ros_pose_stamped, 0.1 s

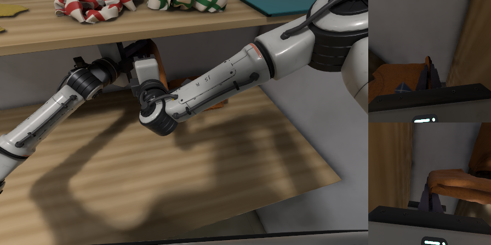R 599 97 1038, 97 24 -7, -7 -1 -100, 6. L 708 112 1030, 90 -44 -6, 7 1 100, 7. Base. Head -3 52. Camera 145 -4 1294, 62 -3 -78, -5 -100 0
right_pose: {position: {x: 0.5993, y: 0.0974, z: 1.0379}, orientation: {x: -0.576, y: 0.451, z: -0.418, w: 0.538}}
right_gripper: {position: 0.0062}
left_pose: {position: {x: 0.7083, y: 0.1123, z: 1.0296}, orientation: {x: 0.609, y: 0.398, z: 0.352, w: 0.589}}
left_gripper: {position: 0.0072}
base: {forward: 0.0000, left: 0.0000, turn_left: 0.000}
head: {pan: -0.052, tilt: 0.901}

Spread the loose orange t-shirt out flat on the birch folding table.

right_pose: {position: {x: 0.5951, y: 0.1125, z: 1.0353}, orientation: {x: -0.574, y: 0.453, z: -0.416, w: 0.540}}
right_gripper: {position: 0.0057}
left_pose: {position: {x: 0.7044, y: 0.1280, z: 1.0268}, orientation: {x: 0.610, y: 0.398, z: 0.352, w: 0.588}}
left_gripper: {position: 0.0060}
base: {forward: -0.0002, left: 0.0000, turn_left: 0.000}
